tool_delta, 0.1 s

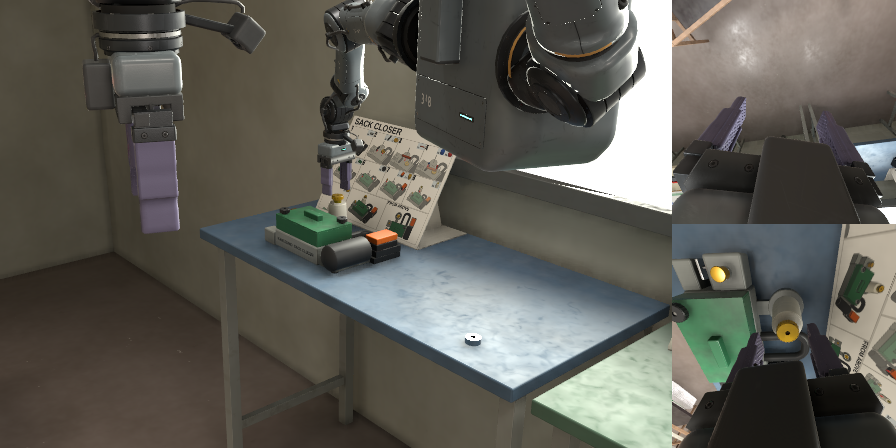R 4 590 1954, 0 100 0, 68 0 73, 58. L -152 197 620, 0 100 0, -31 0 95, 94. Base. Camera 1550, 0 33 94, 100 -1 0

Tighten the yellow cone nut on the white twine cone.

R498502494500500501536 L500500500 B500500500
